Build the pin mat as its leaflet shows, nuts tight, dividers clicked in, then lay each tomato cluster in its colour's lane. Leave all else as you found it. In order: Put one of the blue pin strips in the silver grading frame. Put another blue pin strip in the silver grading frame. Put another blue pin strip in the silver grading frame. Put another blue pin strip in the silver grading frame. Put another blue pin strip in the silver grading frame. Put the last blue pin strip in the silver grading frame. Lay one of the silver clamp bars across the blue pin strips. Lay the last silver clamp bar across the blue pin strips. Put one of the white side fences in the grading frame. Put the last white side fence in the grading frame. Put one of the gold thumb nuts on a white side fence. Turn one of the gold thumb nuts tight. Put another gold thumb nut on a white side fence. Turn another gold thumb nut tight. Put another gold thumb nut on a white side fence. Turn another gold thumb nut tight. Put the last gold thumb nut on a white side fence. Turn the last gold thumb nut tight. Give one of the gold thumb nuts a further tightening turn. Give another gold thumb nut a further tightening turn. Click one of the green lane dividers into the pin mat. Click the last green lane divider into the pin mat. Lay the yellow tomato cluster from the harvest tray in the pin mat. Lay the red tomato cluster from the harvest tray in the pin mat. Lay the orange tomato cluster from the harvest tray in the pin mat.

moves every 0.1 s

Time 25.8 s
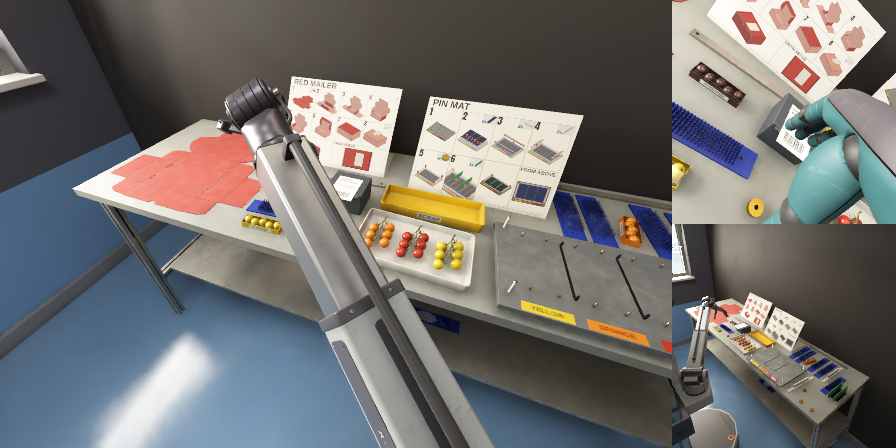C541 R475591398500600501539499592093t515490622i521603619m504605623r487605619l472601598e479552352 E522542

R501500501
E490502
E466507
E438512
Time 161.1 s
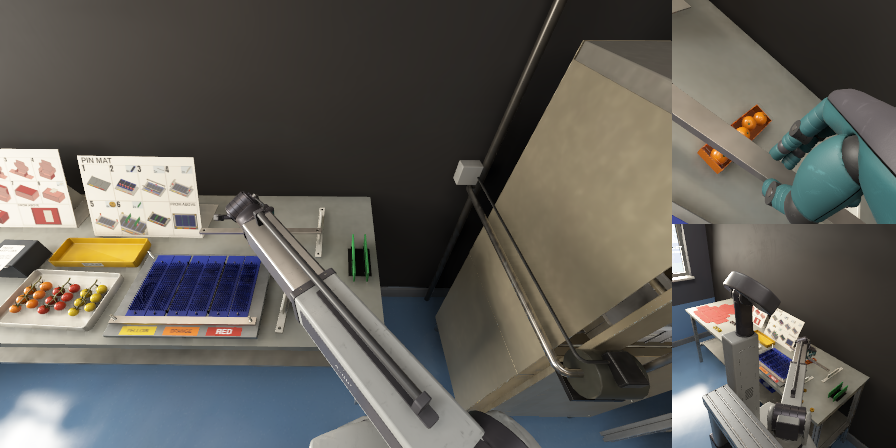C545 R433679421500600500503500600016t515531621i523562623m507562622r492529570l483529564e452628373 E501546

R457498474
R457498474499499501500
R456499475
R456499475
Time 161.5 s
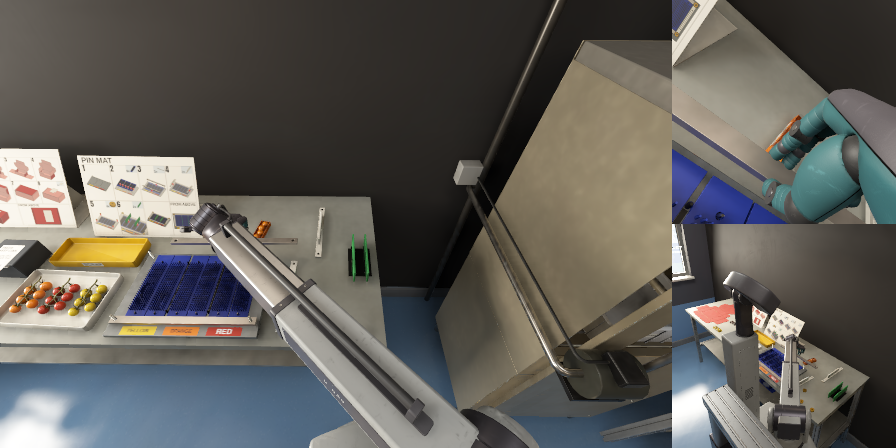C545 R414679409500600500502500600016t515531621i523562623m507562622r492529570l483529564e435628364 E501546

R456498474
R458499475
R464501479
R472504484
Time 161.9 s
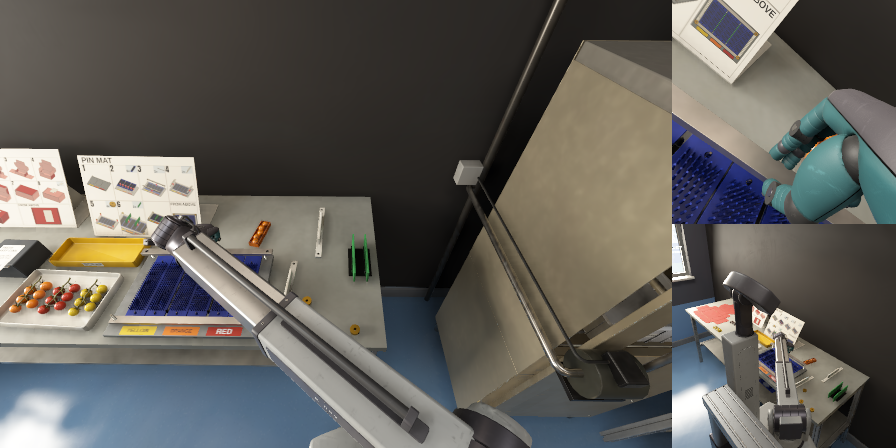C545 R395679399500600500502500600016t515531621i523562623m507562622r492529570l483529564e418628355 E501546

R484509491
R494513497
R500509500
hold
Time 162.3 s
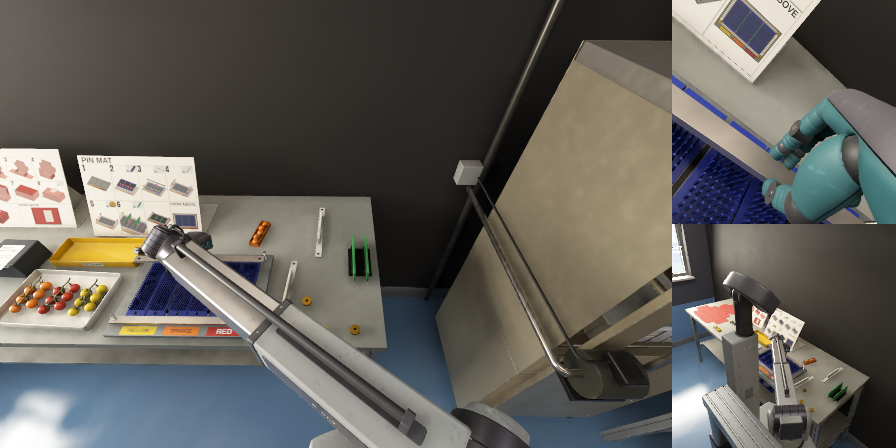C545 R390684396500600499502501600016t515531621i523562623m507562622r492529570l483529564e414632353 E501546

hold
hold
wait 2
R501500508
R502501516500499500500
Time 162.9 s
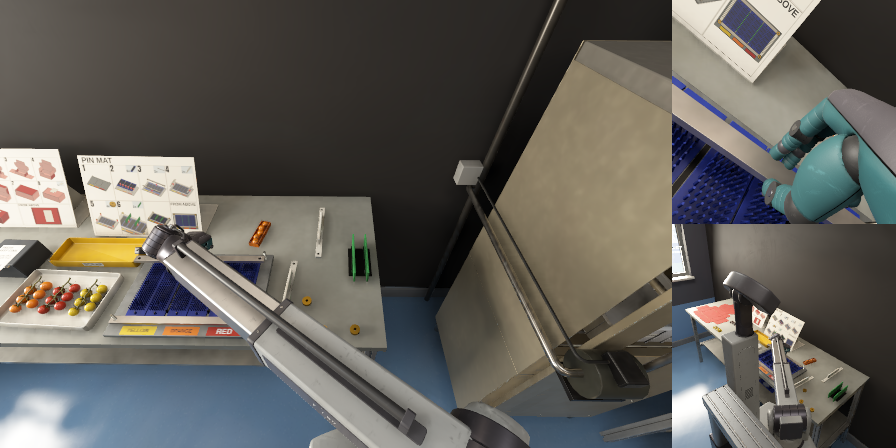C545 R390684397500600499502501600016t515531621i523562623m507562622r492529570l483529564e414632355 E501546

R502502519500499501500
R501502519
R501501518500500501500
R501501516
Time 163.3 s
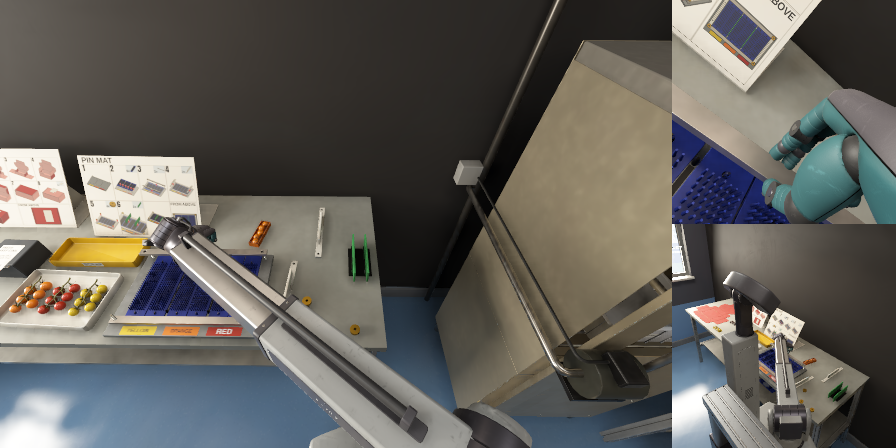C545 R391685405499600499501501600016t515531621i523562623m507562622r492529570l483529564e414633362 E501546

R501500509
R501499503
hold
hold
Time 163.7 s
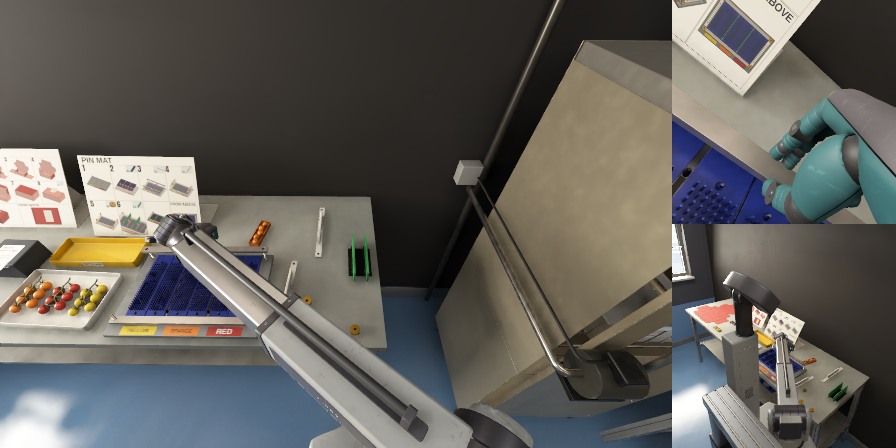C545 R391686408499600499501501600016t515531621i523562623m507562622r492529570l483529564e414634364 E501546

hold
hold
hold
R501500501500500501500
hold
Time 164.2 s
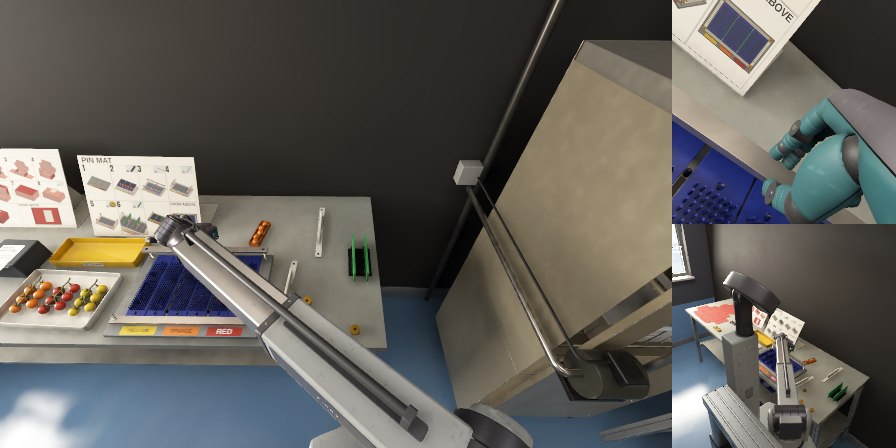C545 R391686408498600499501501600016t515531621i523562623m507562622r492529570l483529564e415634364 E501546

R502501501500500501500
R502502501
R501501502
R501500502
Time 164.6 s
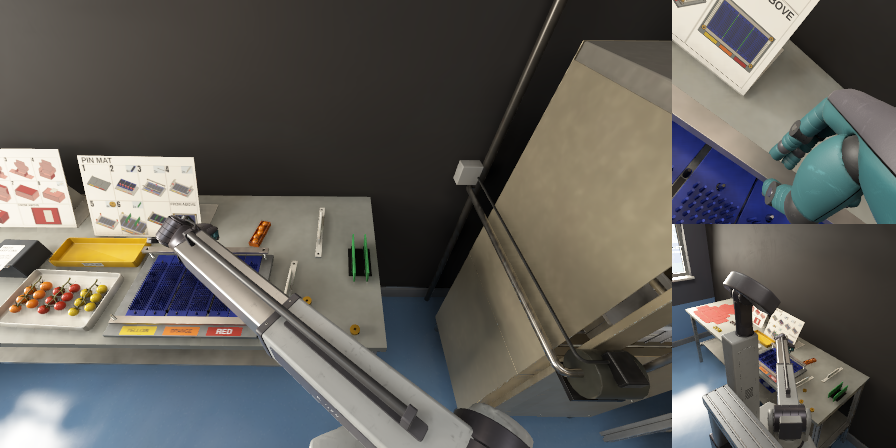C545 R391687408497600500501501600016t515531621i523562623m507562622r492529570l483529564e415635364 E501546

R501501500
R501501499
R501500500
R501500502
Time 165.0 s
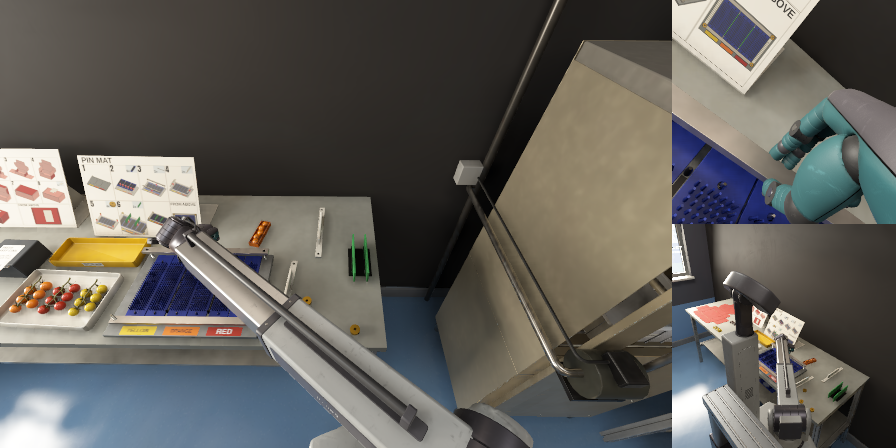C545 R391688408497600500501500600016t515531621i523562623m507562622r492529570l483529564e415635364 E501546

R501501502
R501502500
hold
hold
hold
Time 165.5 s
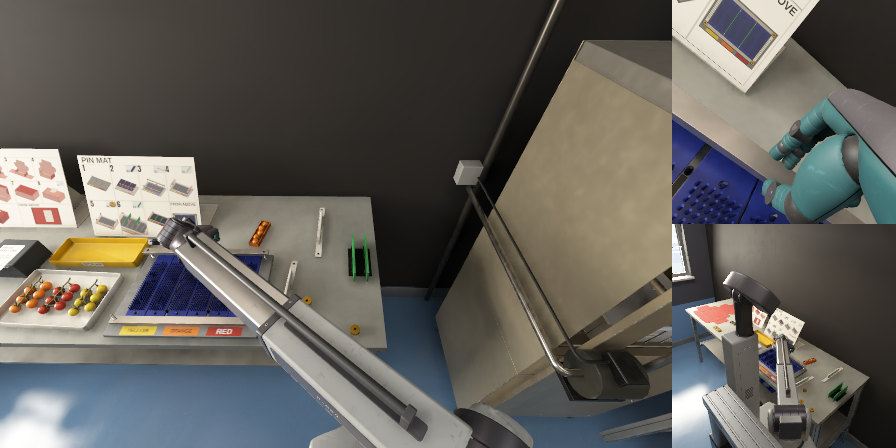C545 R391688408497600500501501600016t515531621i523562623m507562622r492529570l483529564e415636364 E501546

hold
hold
R501503501
R501508501
R501509500
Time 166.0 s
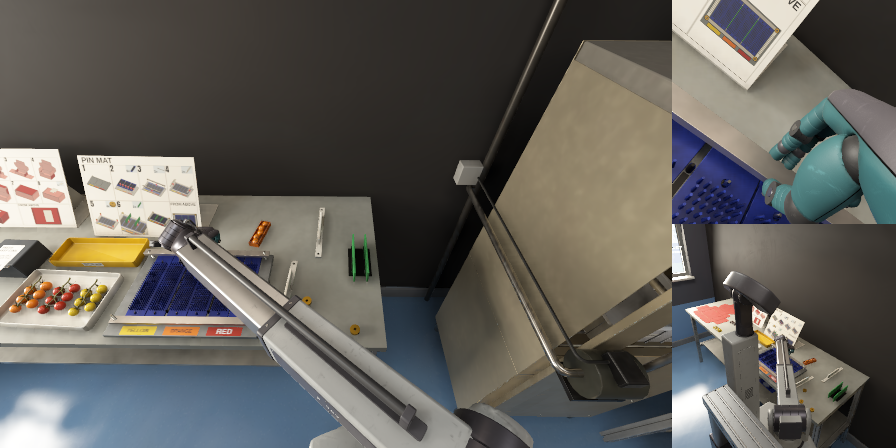C545 R391691408497600499501501600016t515531621i523562623m507562622r492529570l483529564e415638364 E501546

R501508500
R501508501
R501508501
R501505500
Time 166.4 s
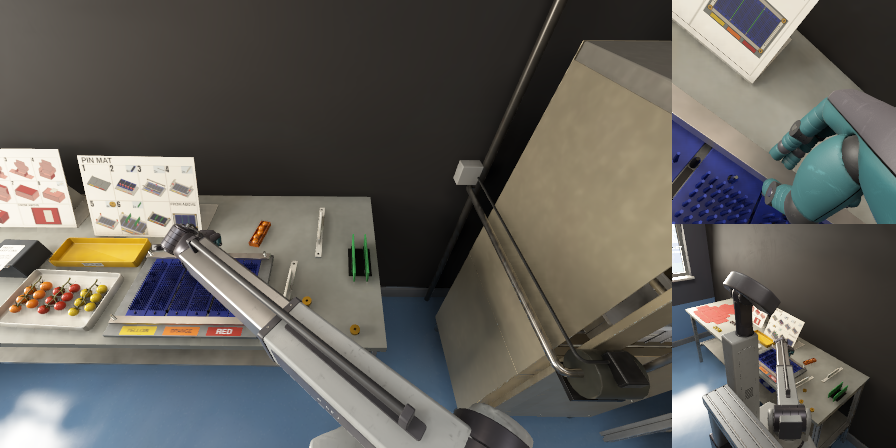C545 R391695408497600499501501600016t515531621i523562623m507562622r492529570l483529564e415642364 E501546

hold
hold
R501499501t503523491i498488497m499489495r500500498l500500502
Rt501508497i499496499m500496498r500500499l500500501
Rt500499500i500501500m500501500r499500500l501500500
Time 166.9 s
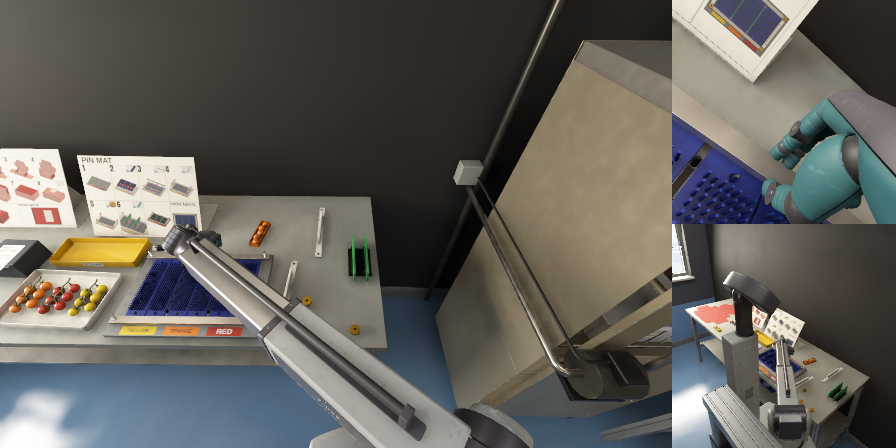C545 R391695408497600500501500600016t515530621i522562623m507562622r492529570l483529564e415642364 E501546

R501499501r499500500l501500500
Ri500501500m500501500r499500500
Rt500500499i500501500m500501500r501500500
Rt500498499i500505500m500503500
Rt500497500i500504500m500504500
